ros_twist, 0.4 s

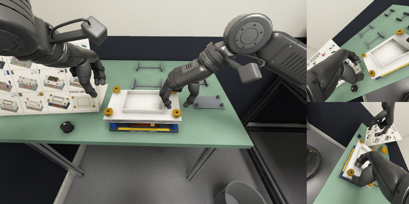R 438 -69 143, 1 0 -100, 7 100 0, 35, tips 14 22 124, 24 72 126, 6 72 125, -10 40 66, -21 39 60. L 449 165 198, 2 -2 -100, -100 -1 -2, 35, tips 15 -21 124, 24 -71 125, 6 -72 125, -10 -41 66, -22 -40 59. Base. Head 1 35. Camera 171 1 423, 70 1 -72, 1 -100 0

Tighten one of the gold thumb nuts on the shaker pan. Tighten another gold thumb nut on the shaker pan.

right_twist: {linear: {x: 0.014, y: 0.001, z: -0.007}, angular: {x: 0.00, y: 0.01, z: 0.00}}
right_gripper: {position: 0.036}
right_thumb: {thumb_x: 0.000, thumb_y: 0.000, thumb_z: 0.000}
right_index: {index_x: 0.000, index_y: 0.000, index_z: 0.000}
right_middle: {middle_x: 0.000, middle_y: 0.000, middle_z: 0.000}
right_ring: {ring_x: 0.000, ring_y: 0.000, ring_z: 0.000}
right_little: {little_x: 0.000, little_y: 0.000, little_z: 0.000}
left_twist: {linear: {x: 0.015, y: 0.001, z: -0.007}, angular: {x: 0.00, y: 0.01, z: 0.00}}
left_gripper: {position: 0.035}
left_thumb: {thumb_x: 0.000, thumb_y: 0.000, thumb_z: 0.000}
left_index: {index_x: 0.000, index_y: 0.000, index_z: 0.000}
left_middle: {middle_x: 0.000, middle_y: 0.000, middle_z: 0.000}
left_ring: {ring_x: 0.000, ring_y: 0.000, ring_z: 0.000}
left_little: {little_x: 0.000, little_y: 0.000, little_z: 0.000}
cmd_vel: {linear: {x: -0.012, y: 0.003}, angular: {z: -0.028}}
head: {pan: 0.00, tilt: 0.00}
